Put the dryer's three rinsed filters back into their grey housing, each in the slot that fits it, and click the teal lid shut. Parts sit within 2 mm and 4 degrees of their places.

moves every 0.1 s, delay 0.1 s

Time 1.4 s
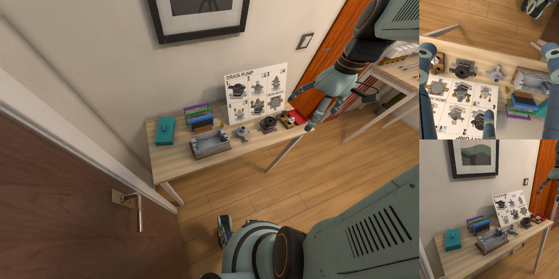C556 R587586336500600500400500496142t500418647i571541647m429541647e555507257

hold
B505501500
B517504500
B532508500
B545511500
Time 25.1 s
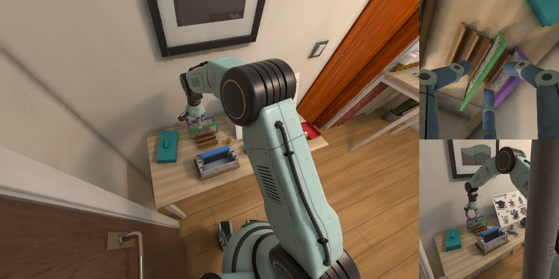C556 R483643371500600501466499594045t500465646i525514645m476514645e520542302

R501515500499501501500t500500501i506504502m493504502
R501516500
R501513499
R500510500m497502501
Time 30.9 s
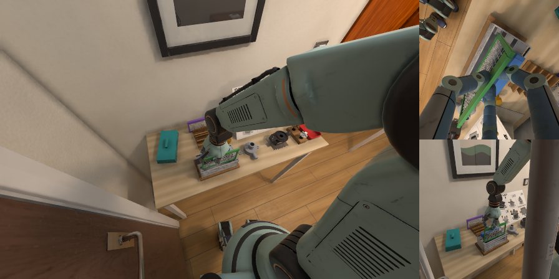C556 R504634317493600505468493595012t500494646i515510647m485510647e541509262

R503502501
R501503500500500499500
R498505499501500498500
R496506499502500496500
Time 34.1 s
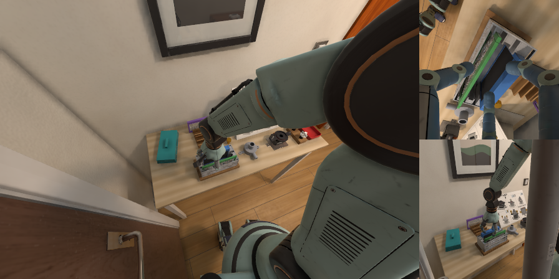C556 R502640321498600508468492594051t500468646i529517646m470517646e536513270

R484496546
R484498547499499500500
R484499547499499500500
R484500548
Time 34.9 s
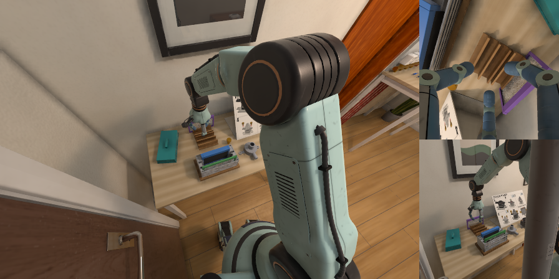C556 R488638361499600502467498594048t500468646i528516646m472516646e525531294

R485503542499500500500
R487505537
R489507531500500500500
R493509520
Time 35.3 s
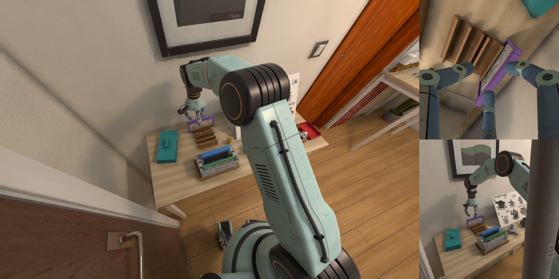C556 R482639379500600500467500594048t500468646i528516646m472516646e519547306

R497510510
R499506504
hold
hold
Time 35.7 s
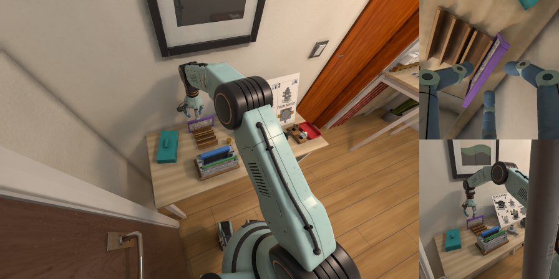C556 R480642385500600500467500594048t500468646i528516646m472516646e517554310

hold
R501508501
R501515502500500499500
R501516501
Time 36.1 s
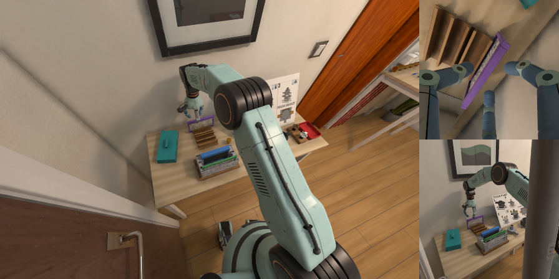C556 R480645385500600500466500594048t500468646i528516646m472516646e517555311

R500512501500500500500
R500510500
R500509500
R500505500
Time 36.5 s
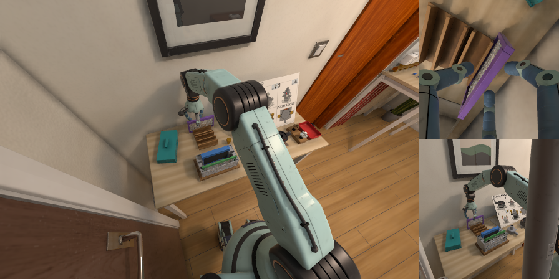C556 R480650385500600500467500594048t500468646i528516646m472516646e516558312

hold
hold
Rt500508500i494496500m506496500
Rt500506503i494497501m506496501
Rt500506503i494497501m506496501
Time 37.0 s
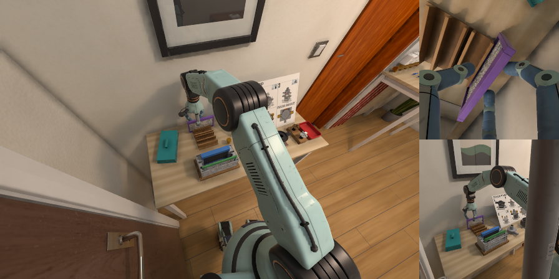C556 R480651385500600500467500594042t500472646i526515647m475515647e516558312

Rt500506502i494497500m506496500
Rt500508500
Rt500510499
Rt500511499
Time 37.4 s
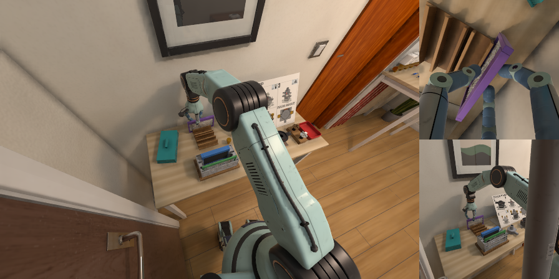C556 R480651385500600500467500594027t500480649i519511647m481511647e516558312

Rt500510498
Rt500511497
Rt500514495i499498499m501499499
Rt500515494i499495499m501497498
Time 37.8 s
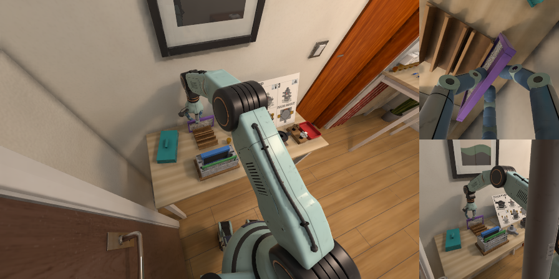C556 R480651385500600500466500594022t500489648i518513647m481512647e516558312

Rt500516492i499492498m502494498
Rt500516491i498489497m502490497
Rt500516490i497487497m503488497
R500499500
R500494500
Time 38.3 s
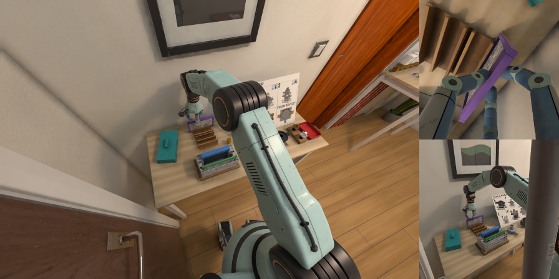C556 R480651385500600500467500594020t500491647i518514647m482514647e516558312

R500486499
R500474498
R500465498
R501460496
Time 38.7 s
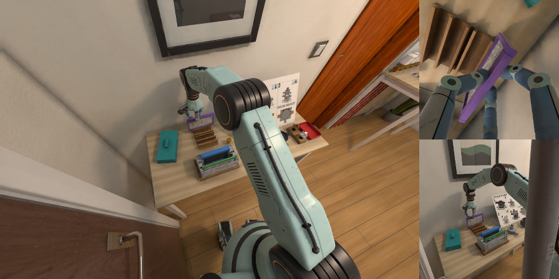C556 R480645385500600500467500594020t500491647i518513647m482514647e517555311

R503461493
R507466484
R511473474499500501500
R514479465
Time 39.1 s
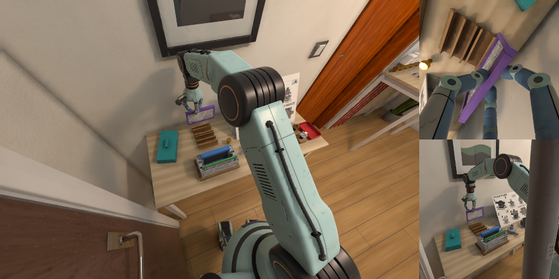C556 R482628381500600501466499594020t500491647i518513647m482514647e520545305

R516487460
R517492457500500500500
R517496456
R518498454
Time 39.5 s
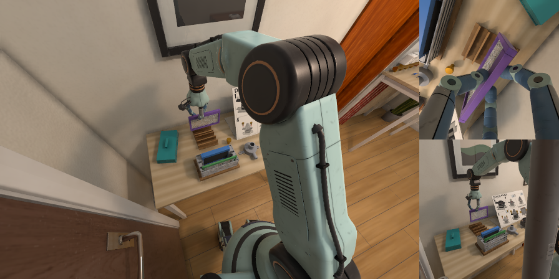C556 R488622364499600501466499594020t500491647i518513647m482514647e527528291

R517500453499500501500
R516501452
R516500451
R516500455
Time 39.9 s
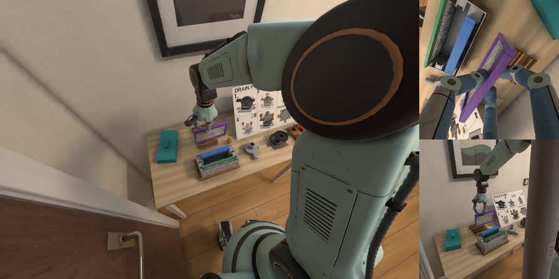C556 R496622343497600501467498594020t500491647i518513647m482514647e534516276

R515502460499500500500
R512509469
R508516480
R504517490
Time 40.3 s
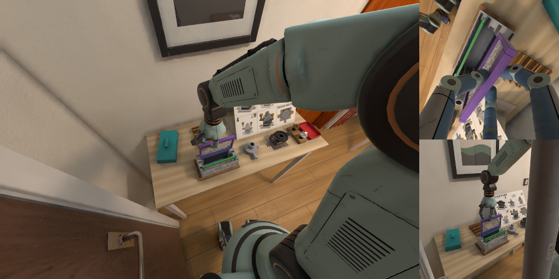C556 R502623326497600501466498594020t500491647i518513647m482514647e540510265

R501514496
R500508499
R500503500
hold
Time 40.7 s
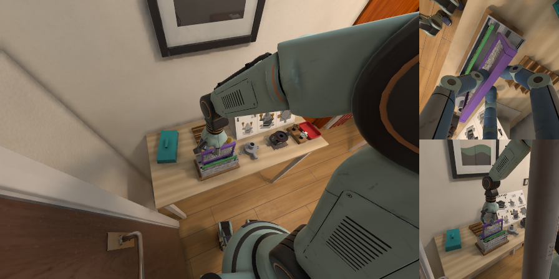C556 R503629323497600500466499594020t500491647i518513647m482514647e539511266

hold
R501501500500501501500
R501502500500501502500
R501503500501501502500
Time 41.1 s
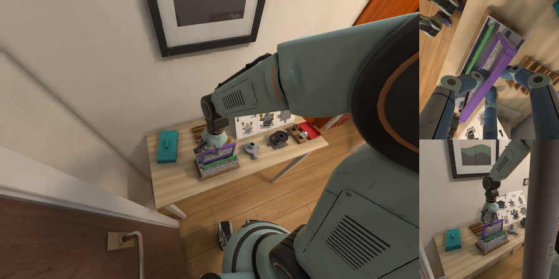C556 R503630323496600500467499594020t500491647i518513647m482514647e540511266

R501503500501501502500
R502504500500500502500
R502505501
R501504501499500501500
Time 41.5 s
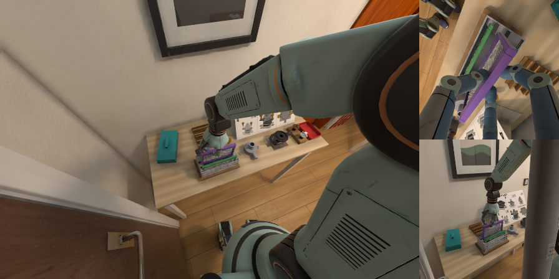C556 R504631323493600501468497595020t500491647i518513647m482514647e540511266

R501503501
R502502501500500501500
R503502501
R501503500501500499500
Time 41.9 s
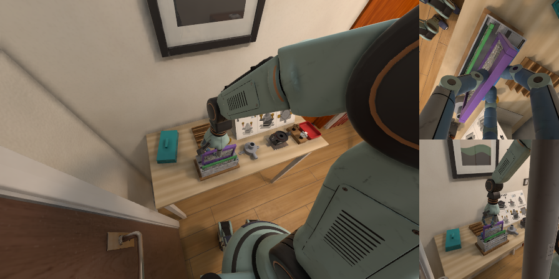C556 R504633323492600500468497595020t500491647i518513647m482514647e540511267

R498504500502500497500
R496505499502500495500
R495506499501500495500
R497504499501500497500
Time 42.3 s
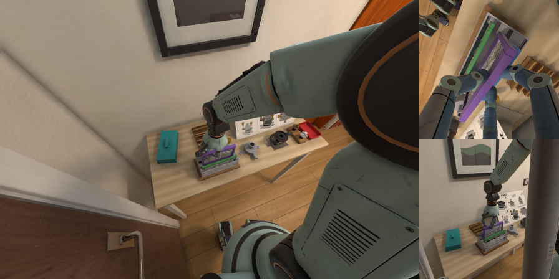C556 R503635323497600502468497595020t500491647i518513647m482514647e539512268

hold
R500500500
hold
R500501500
